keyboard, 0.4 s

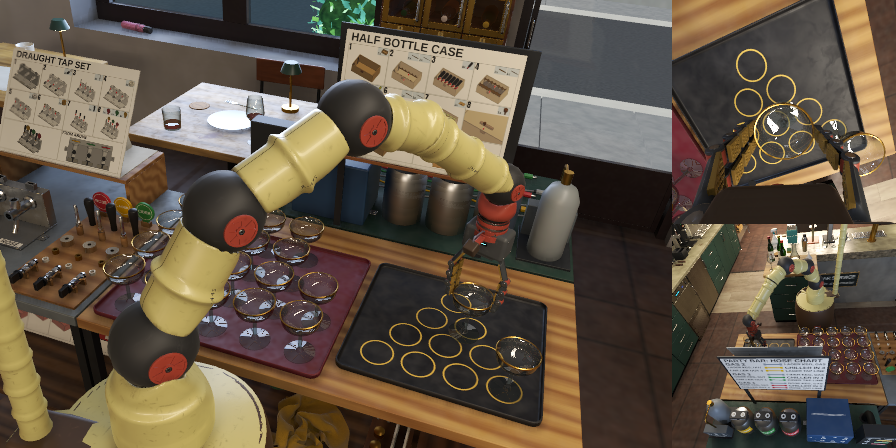R 356 795 981, -1 100 0, 79 1 -61, 89. Camera 944, 4 54 84, 100 -7 0

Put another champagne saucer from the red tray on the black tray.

> d43 f10 s27 q5 x6
